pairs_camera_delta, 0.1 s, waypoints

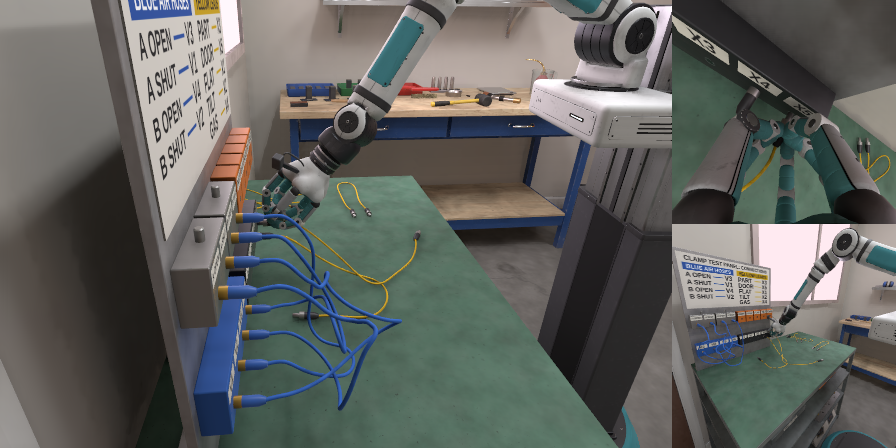R -131 -12 894, -67 69 28, 14 -25 96, 6, tips 0 -10 141, 6 -3 140, 4 7 140, -4 13 143, -11 -9 143. Base. Camera 520, 1 -90 -45

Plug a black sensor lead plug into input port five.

position x=-3 y=+1 z=+1 grip=-1 thumb thumb_x=+0 thumb_y=+14 thumb_z=-10 index index_x=-19 index_y=+7 index_z=-16 middle middle_x=-13 middle_y=-18 middle_z=-18 ring ring_x=+13 ring_y=-24 ring_z=-20 little little_x=+24 little_y=+15 little_z=-21 | base forward=+0 left=+0 turn_left=+0.0
